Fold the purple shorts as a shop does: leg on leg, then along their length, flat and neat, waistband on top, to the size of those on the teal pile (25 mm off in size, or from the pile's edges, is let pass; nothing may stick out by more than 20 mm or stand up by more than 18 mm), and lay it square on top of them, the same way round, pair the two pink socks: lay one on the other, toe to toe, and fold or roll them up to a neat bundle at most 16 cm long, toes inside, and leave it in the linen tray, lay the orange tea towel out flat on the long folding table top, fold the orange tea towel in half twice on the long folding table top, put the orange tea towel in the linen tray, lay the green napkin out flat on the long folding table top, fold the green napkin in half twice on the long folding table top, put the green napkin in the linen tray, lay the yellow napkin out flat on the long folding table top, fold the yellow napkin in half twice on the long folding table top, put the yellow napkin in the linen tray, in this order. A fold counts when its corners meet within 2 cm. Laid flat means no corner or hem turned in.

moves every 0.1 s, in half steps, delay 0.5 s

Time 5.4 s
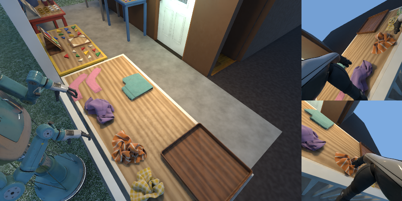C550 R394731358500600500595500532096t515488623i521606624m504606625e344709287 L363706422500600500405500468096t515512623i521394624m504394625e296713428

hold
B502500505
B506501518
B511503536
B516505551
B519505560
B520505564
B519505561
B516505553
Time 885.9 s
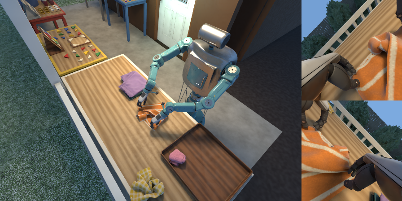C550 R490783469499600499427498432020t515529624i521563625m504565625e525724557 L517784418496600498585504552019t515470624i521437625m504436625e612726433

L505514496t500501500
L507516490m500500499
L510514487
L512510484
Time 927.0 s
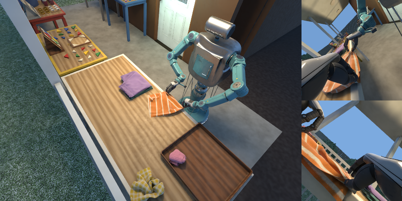C550 R552784513445567450451425455019t515530624i521564625m504564625e566751615 L588784469482597517570525433000t512458625i520459622m504448627e662693440

hold
hold
hold
Rt500499500
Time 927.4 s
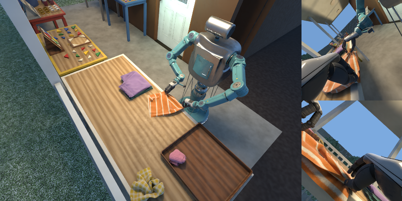C550 R549784511447569452449428453019t515531624i521564625m504564625e565750613 L588784469482597517570525433000t512458625i520459622m504448627e662693440

hold
hold
R500502500
hold
R498502499t500498501
hold
hold
R500502500
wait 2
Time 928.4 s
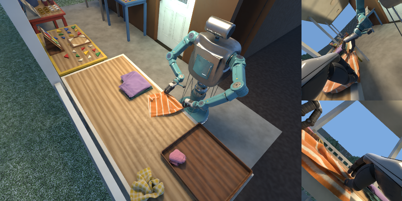C550 R549784510447569452449428453018t515531624i521564625m504564625e565751613 L588784469482597517570525433000t512458625i520459622m504448627e662693440

Rt499498500
hold
hold
hold
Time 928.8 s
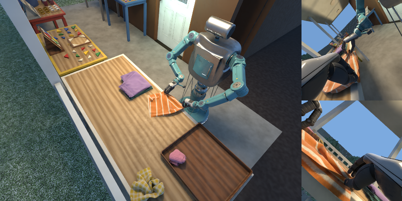C550 R549785510447569452449428453018t516531625i521564625m504564625e565751613 L588784469482597517570525433000t512458625i520459622m504448627e662693440

R500502500
R500504500
R500506500
R500506500t500500499
R499506502
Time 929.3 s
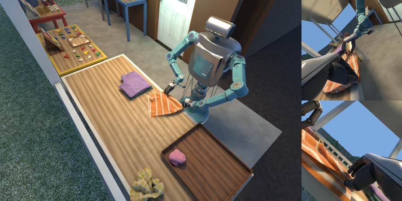C550 R549785510447569452449428453020t515529625i521564625m504564625e565751613 L588784469482597517570525433000t512458625i520459622m504448627e662693440

Rt500499500
Rt500498501m500499500
Rt501503500i500496499m500498499
Rt501509498i500492498m501495499
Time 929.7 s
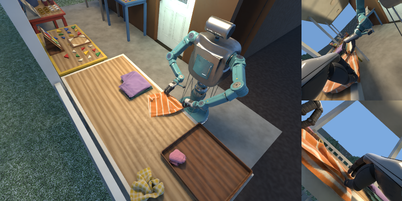C550 R549785510447569452449428453018t515531624i521564625m504564625e565751613 L588784469482597517570525433000t512458625i520459622m504448627e662693440

Rt501511497i500492498m501495499
Rt500506498i500496499
R501500498t499491503i500506502m500504501
Rt499489503
hold
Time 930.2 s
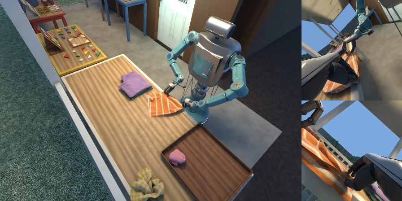C550 R549786510447570452449428453014t515533623i521562625m504562625e565751613 L588784469482597517570525433000t512458625i520459622m504448627e662693440

hold
Rt500496501i500501500
Rt500495501
hold
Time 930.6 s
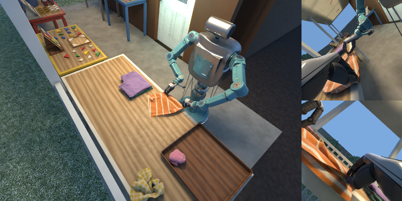C550 R549786510447569452449428453010t515536623i521560625m505561625e565751613 L588784469482597517570525433000t512458625i520459622m504448627e662693440

R498502503t500495501
R496502505t500494501
R494502508
R492504511t499493502
R490504513
R490502513t497493502
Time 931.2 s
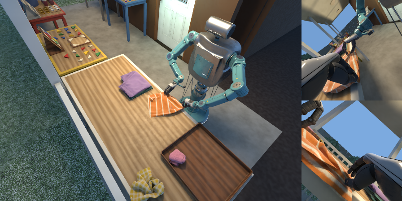C550 R549786510447569452449428453016t516533624i521563625m505563625e565751613 L588784469482597517570525433000t512458625i520459622m504448627e662693440

R490504513
R490504513t496492501
R490504510t495492501
R491502508
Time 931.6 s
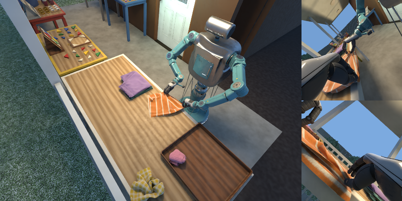C550 R547786512447569451449428454016t517532624i521563625m505563625e565750615 L588784469482597517570525433000t512458625i520459622m504447627e662693440

Rt494492501
hold
Rt494492500
Rt494492500
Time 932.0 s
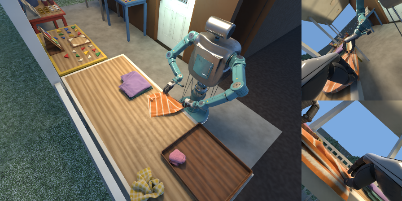C550 R546786514447569451449428454017t518532625i521563625m505563625e564750617 L588784470482597517570525433000t512458624i520459622m504447627e662693440

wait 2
R502496501
R503490502
R505486506504500498500
R510484510505500496500t498497501
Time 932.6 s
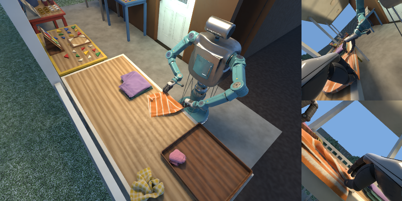C550 R546785514447569451449428454019t515530624i521563625m505563625e564749617 L588784469482597517570525433000t512457624i520458622m504447627e662693440

R514484511505498496500t501503500
R518488516506500495500t504506500
R520490523506500495500
R524492525506500495500t503504500
R520496523505500494500
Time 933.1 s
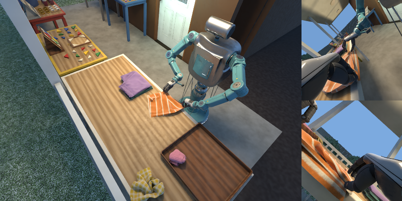C550 R546783516448571453448429452025t511524625i521563625m505563625e563749619 L588784469482597517570525433000t512458624i520459622m504447627e662693440

R515498516
R508498509501500498500
hold
hold
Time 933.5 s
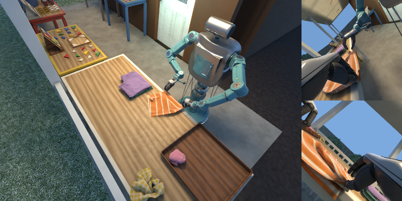C550 R551781519450575455446433449020t514529625i521563625m505563625e563748622 L588784469482597517570525433000t512458624i520459622m504447627e662693440

hold
R512506504495500506500t500495500i500505500m500505500e506504499
R526512509488500513500t500489500i500510500m500511500
R538520513480500520500t500485500i500515500m500515500
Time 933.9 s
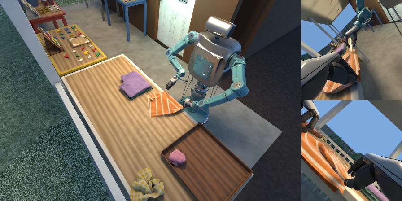C550 R554780522452577457444436448018t515530625i521563625m505563625e564748624 L588784469482597517570525433000t512458624i520459622m504447627e662693440

R539528512476500525500t500487500i500512500m500512500
R532536504475500526500
R522540497475500526500
R508544489475500526500
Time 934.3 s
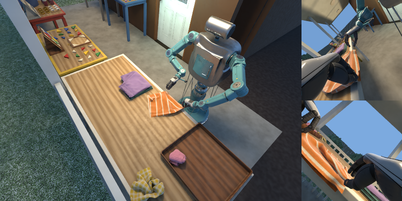C550 R556781523449573454447431450028t515526625i521568625m504568625e565749624 L588784469482597517570525433000t512458624i520459622m504447627e662693440

R498546483476500525500
R484532481484500518500
R477514480493500510500
R468502479498500503500
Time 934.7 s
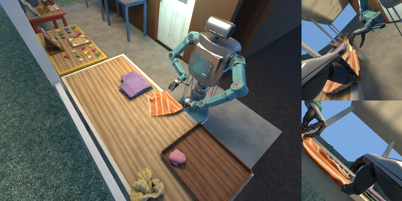C550 R562788524437553443461415464052t515513625i521580625m504580625e574755622 L588784469482597517570525433000t512458624i520459622m504447627e662693440

R465500476
R467500478
R473500482
R486500489e488494489
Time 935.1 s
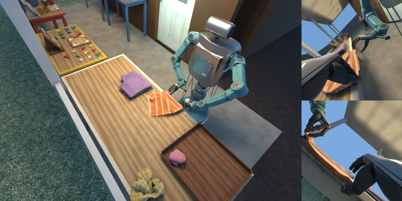C550 R559793520431537437473407475052t515513625i521580625m504580625e578759613 L588784469482597517570525433000t512458624i520459622m504447627e662693440

hold
R500500500
hold
hold
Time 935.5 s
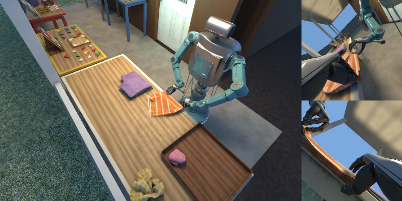C550 R553793516431536437474407475052t515513625i521580625m504580625e577758609 L588784469482597517570525433000t512458624i520459622m504447627e662693440

R500498500t500508500i500495500m500495500
hold
R503496500i500495500m500495500
R504494501t500505500i500495500m500495500
R504492501t500505500i500495500m500495500
R503494502t500505500i500495500m500495500
